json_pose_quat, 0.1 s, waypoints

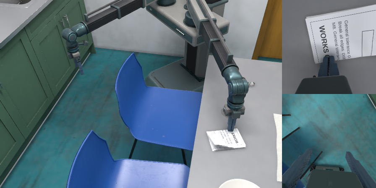R 813 31 742, 0 0 -100, 0 -100 0, 80. L 364 863 744, 6 12 -99, 89 -46 0, 2. Camera 1038 1354 1756, -30 -64 -71, -87 49 -7
{"right": {"position": [0.813, 0.031, 0.742], "rotation": [0.000, 1.000, 0.000, -0.001], "gripper": 0.080}, "left": {"position": [0.364, 0.863, 0.744], "rotation": [0.035, -0.852, -0.520, -0.054], "gripper": 0.002}}

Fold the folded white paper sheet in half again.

{"right": {"position": [0.814, 0.031, 0.741]}, "left": {"position": [0.365, 0.862, 0.744], "rotation": [0.032, -0.852, -0.520, -0.054], "gripper": 0.009}}
